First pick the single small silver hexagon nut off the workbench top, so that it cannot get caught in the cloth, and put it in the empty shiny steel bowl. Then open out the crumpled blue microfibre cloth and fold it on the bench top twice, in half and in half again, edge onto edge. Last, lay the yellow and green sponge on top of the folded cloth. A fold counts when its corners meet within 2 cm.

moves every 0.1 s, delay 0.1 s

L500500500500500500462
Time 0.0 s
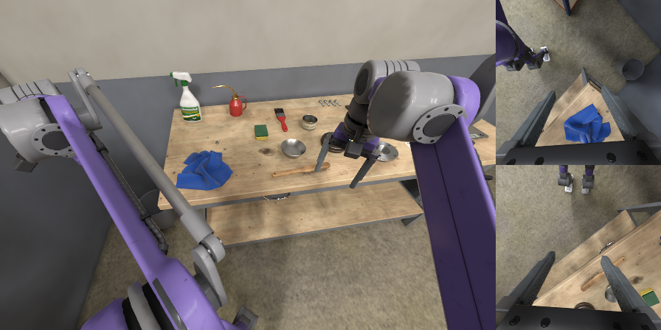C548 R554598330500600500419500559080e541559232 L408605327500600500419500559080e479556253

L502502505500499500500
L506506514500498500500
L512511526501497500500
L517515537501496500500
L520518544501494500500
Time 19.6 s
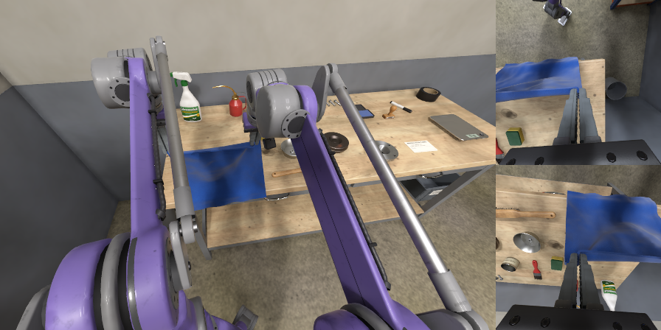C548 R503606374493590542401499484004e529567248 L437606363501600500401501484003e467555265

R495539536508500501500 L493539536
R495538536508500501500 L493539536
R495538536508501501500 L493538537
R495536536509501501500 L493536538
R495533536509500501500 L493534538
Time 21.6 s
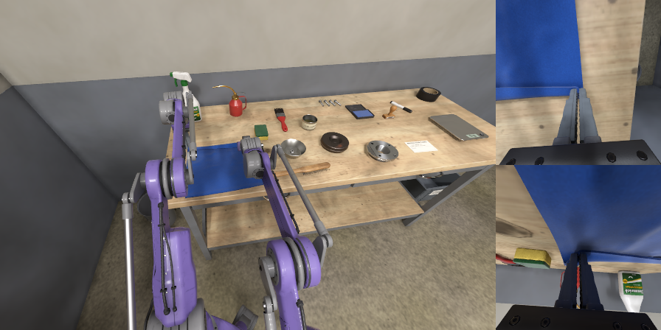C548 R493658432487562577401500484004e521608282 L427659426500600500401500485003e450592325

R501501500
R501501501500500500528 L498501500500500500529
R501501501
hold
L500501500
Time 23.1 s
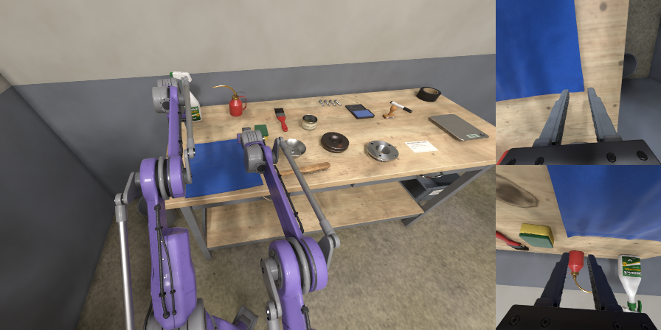C548 R494644429487556582401500484032e523597276 L427644423499600509401500485032e452580316

R510497455494500499500 L505496450504500501500
R511500452493500499500 L505500446503500500500
R511501451493500499500 L506501446503500500500
R511500451494500499500 L506500446504500501500
R511500452495500499500 L506499447505500501500
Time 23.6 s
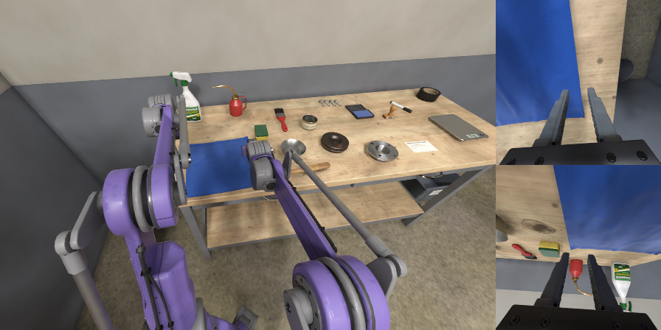C548 R500643403488564576401500484032e529574258 L430643394497598517401500485032e461560286

R512500453496500499500 L505500447505500501500
R512500453496500499500 L505500447505500501500
R511501455 L505501449506500501500
R510503458498500500500 L504503453506500501500
R508506466498500500500 L503506463505500501500
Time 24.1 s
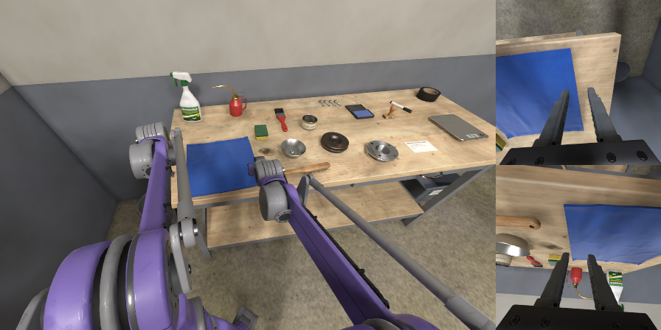C548 R506644378488568572401500484032e534562240 L432644366495596528401500485032e471554256

R505509479498500499500 L502510477
R502509490 L501511488501500500500
R500505497
L500502499
hold
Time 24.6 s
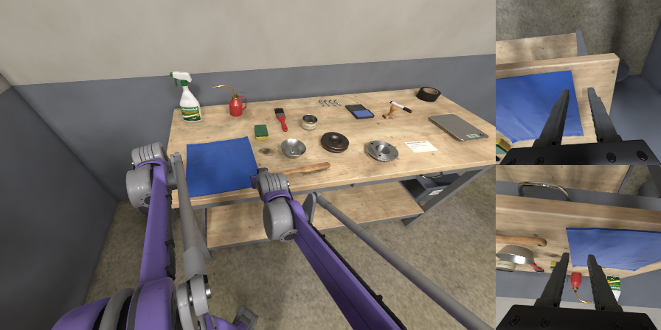C548 R507647371489569571401500484032e534561236 L433647359495595531401500485032e473555249

hold
R502507503500499500500 L503506501499499500500
R505514505 L507513501498498500500
R508519507500498500500 L510519500498498499500
R508522508500497500500 L511523500498498499500
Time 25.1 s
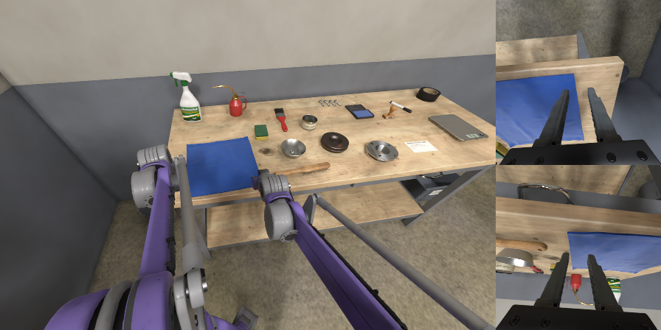C548 R509652373488569571402500482032e534562240 L435653359495595529402500482032e472555251

R506521506 L509521500498498500500
R505518504 L506517500
R502514502 L503515499
R501512500499499500500 L501512499
R500507500 L500506500
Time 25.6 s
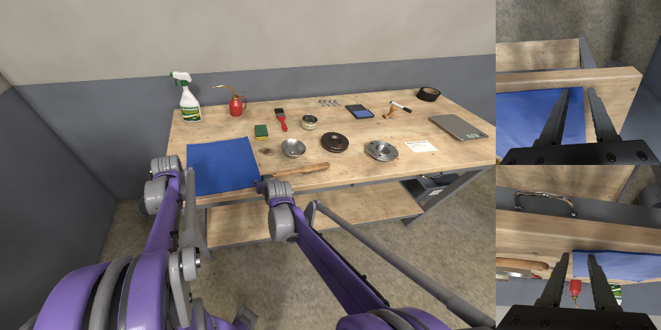C548 R511661375486570570402500480032e534565246 L438662359494596528402500481032e470554256

R500502500500500500500 L500502500
hold
L500502500499500500500
hold
hold
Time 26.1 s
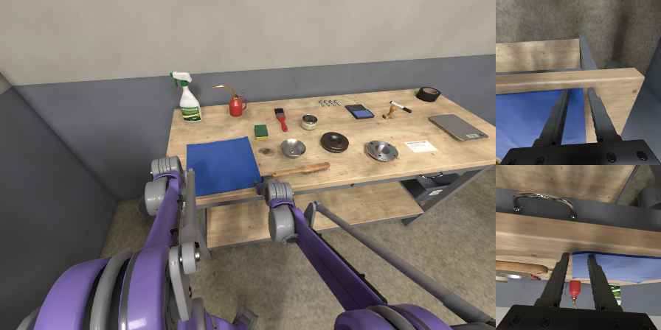C548 R511661375486569571402500480032e534566246 L438662359495596527402500480032e470554257

R500501500499500500468 L500501500500500500468
R500502500
hold
hold
hold
hold
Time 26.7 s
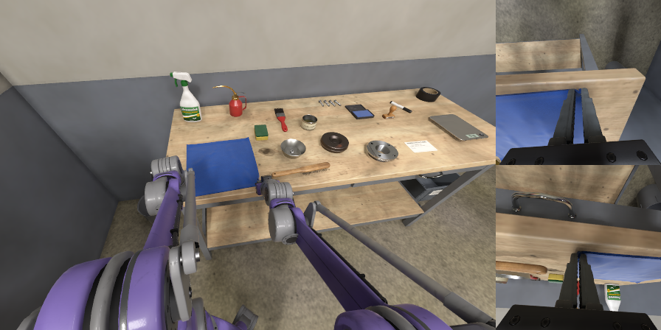C548 R511661375485569570402499480003e534566246 L439662359495596528402501480004e470554257

hold
hold
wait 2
R501495506500501499500 L496493506499500501500
R499487513 L495485512
R497476519501500500500 L495476519498500500500
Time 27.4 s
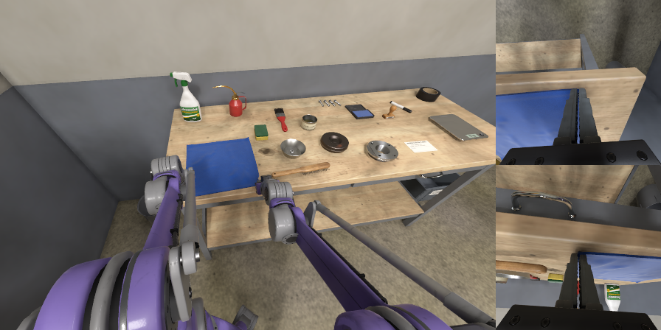C548 R511659377486570570402500480003e534566246 L438660361495596527402500481002e469554257

R495468523502500500500 L495468523498500500500
R494466527502500500500 L495465527498500500500
R494467530503500500500 L494466530497500500500
R493471533504501500500 L493470534496500500500
R492476537504501501500 L493476537495500499500
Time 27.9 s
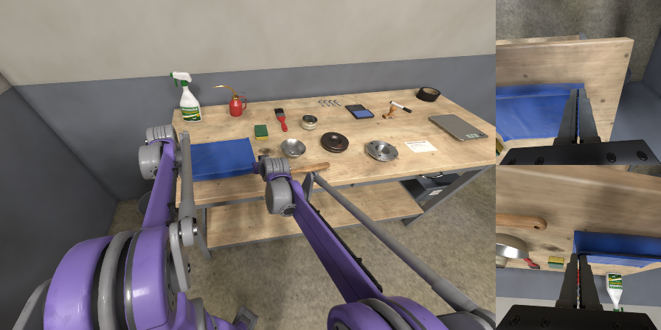C548 R508643391485567572402500480003e533568250 L436643375496598522402500481002e467555267

R492484540504500501500 L492485540494500499500
R492491541505500501500 L491492542493500499500
R491498542506500501500 L491498543492500498500
R491503541506500501500 L492503542491500498500
R491508540505500501500 L492509540492500499500
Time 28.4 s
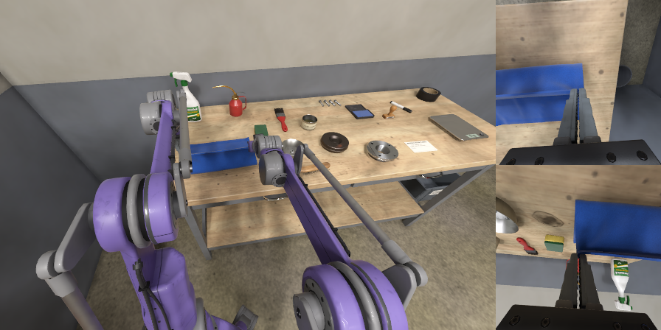C548 R503637413484561578402500480003e529581265 L432637397499600508402500481002e459564295

R492513538505500501500 L492514538493500499500
R493520534505501501500 L493519535493500499500
R494524530504501501500 L494524531494500499500
R495525526504500501500 L494526527495500499500
R496524522 L495525523496500499500
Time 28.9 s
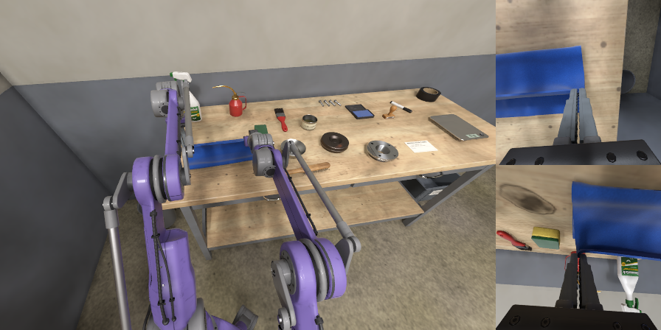C548 R499647431483554582402500480003e525601279 L428647416501600494402500481002e451585320

R497521517502500500500 L497521517497500499500
R498516512 L498518512
R498513508 L498515509
R499511506 L499513507
R499507504 L499508504
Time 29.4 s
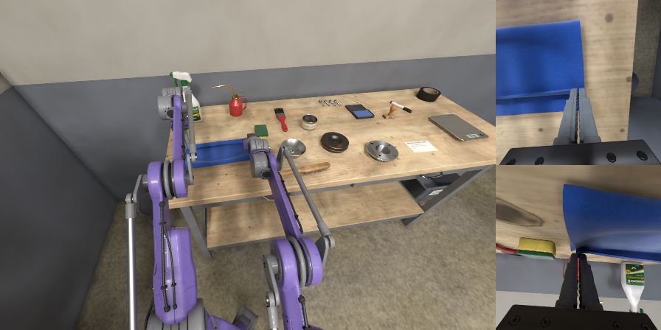C548 R497657439483552584402500480003e523615285 L427658424502600491402500481002e448598329

hold
R500500500
hold
R501500500500500500534 L500500500500500500535
hold
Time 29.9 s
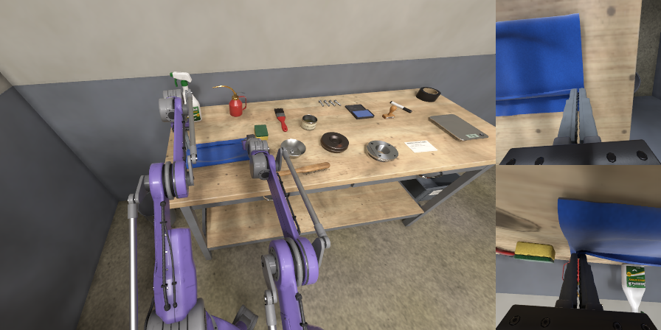C548 R497658440483552584402500480003e523616285 L426659425502600491402500481002e448599329

hold
hold
hold
hold
R499499501 L500499500
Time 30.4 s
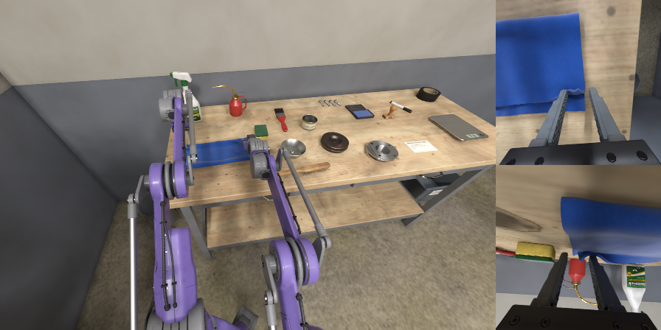C548 R497658440483552584402500480037e523616285 L426659425502600491402500481037e448599329

R499491503502500501500 L500491502501500500500
R499480505505500501500 L499481505503500501500
R499464507510500502500 L498472508506500502500
R499454506512500503500 L498469509509500501500
R508460489504501503500 L499475505508500500500
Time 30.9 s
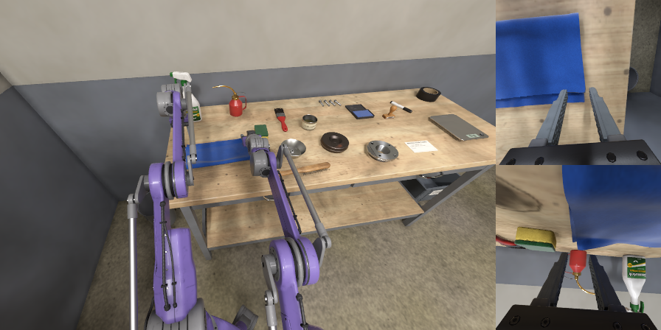C548 R497646442482543589402500480037e523612284 L426650427500600497402500481037e448597328

R518472470495502502500 L500483500505500500500
R525485456487502501500 L501491495
R528495449482502501500 L502497492501500499500
R529500447479503500500 L502500491500500498500
R529501446479503500500 L502500490
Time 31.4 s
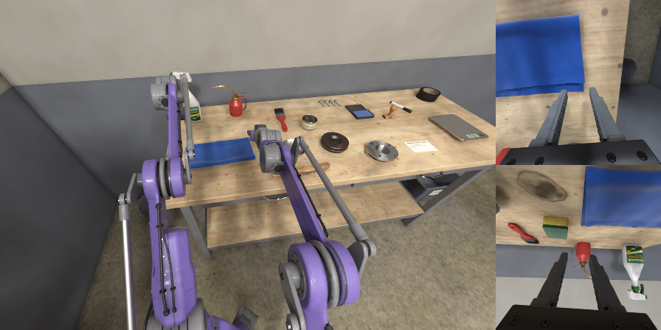C548 R508636422484557580401494484037e531584268 L426643426502600504402502481037e449588322

R530500446479504500500 L502500491499500498500
R530499445480504500500 L502500492500500498500
R530498446481504500500 L501500493501500499500
R530496447482505500500 L502500494502500499500
R531495447483505499500 L502500495503500499500
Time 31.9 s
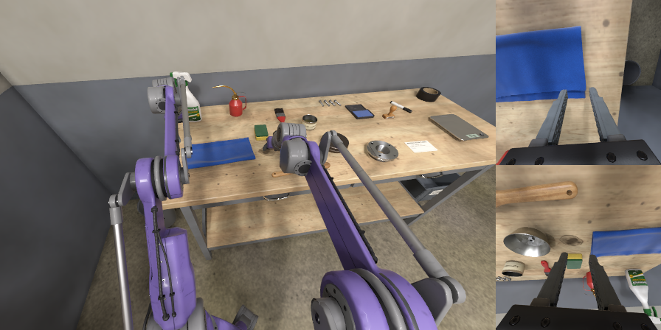C548 R524635393488582556401489495037e537570253 L427643421504600504402505481037e451582317

R531494447484505499500 L501500496504500499500
R531493447485505500500 L501500496504500499500
R531492447485505500500 L501500496504500499500
R531491448485505499500 L501501496505500499500
R530490448485506498500 L501502496505499500500
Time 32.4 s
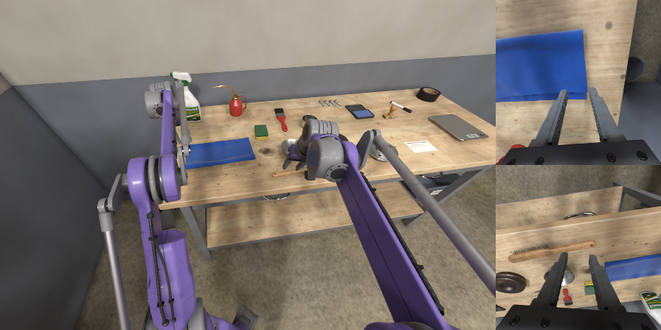C548 R541631363493594532401490507037e540562238 L428644419506599512402509481037e452575311

R531487448486506498500 L501504496504499500500
R530485449486506498500 L501506497504500499500
R528485452486505498500 L501506497504500499500
R526486457487505498500 L501506497503500499500
R520489467490504498500 L501505497502500500500
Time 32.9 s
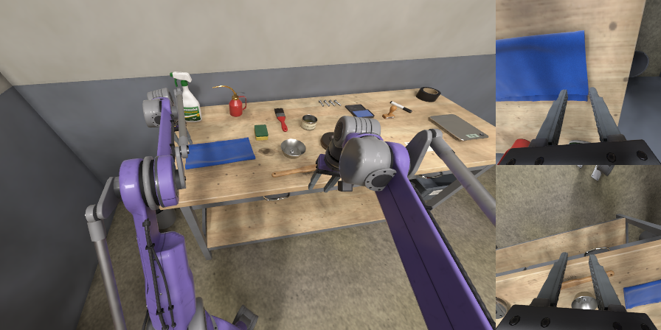C548 R555625338498599511402496518037e541558229 L429646417507598519402511481037e454571306

R513492477493502499500 L500503498502500500500
R507496488496501499500
R503499496 L500501500
R500500500
hold
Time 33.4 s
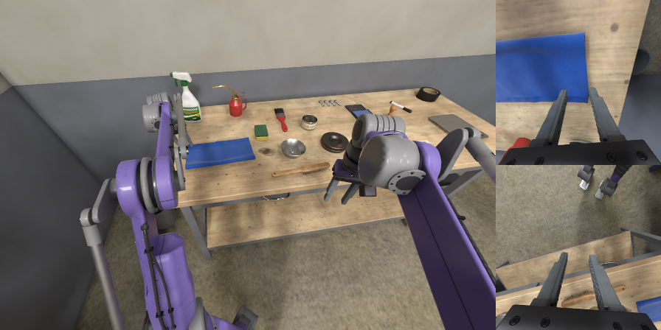C548 R562621327500600500403500523037e541557225 L429647416508597522402512482037e454570304

hold
hold
L498506506500500501491
L495512513499500502500
L493517519499500503500
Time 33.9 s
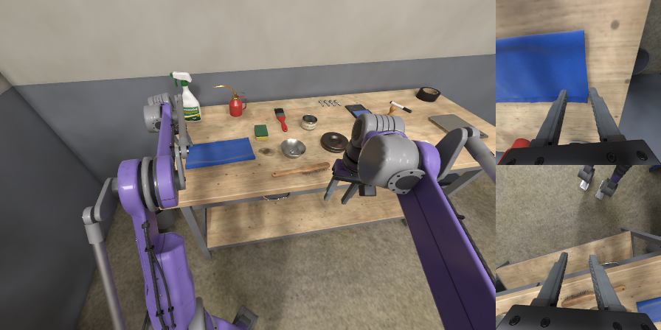C548 R562621327500600500403500523037e541558226 L428650419506597522402510482036e453572307

L491520521499500503500
L493520518500499503500
L495518513500499502500
L498516507500500501500
L499513502
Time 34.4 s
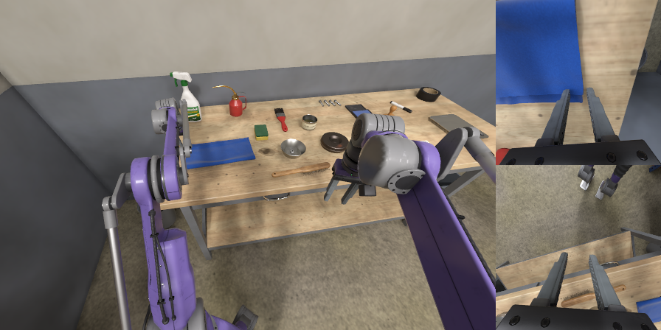C548 R562621327500600500403500523037e541558226 L425660427502598521402506481028e451580316

L500508500
hold
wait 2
L500501500500500500472
hold
hold
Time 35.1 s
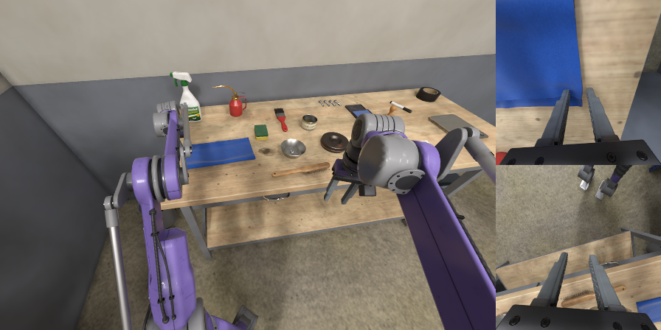C548 R562621327500600500403500523037e541558226 L425662427502598521402506481027e451580316

hold
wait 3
L499502501
hold
hold
L499496503
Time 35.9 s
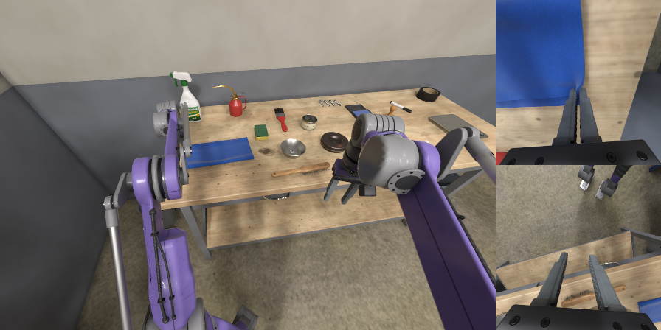C548 R562621327500600500403500523037e541558226 L425662427502598521402506481004e451580316

L498490506
L498489510
L498492513
L499500511
L499506507
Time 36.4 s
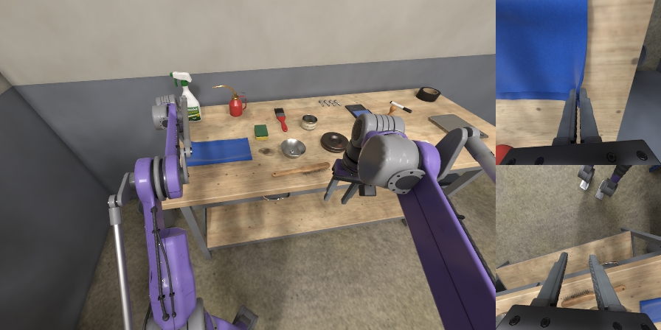C548 R562621327500600500403500523037e541558226 L424658432502598521402506481004e450584319

L499506503
L500502500
hold
hold
L500500500500500500514
L500500500500500500509
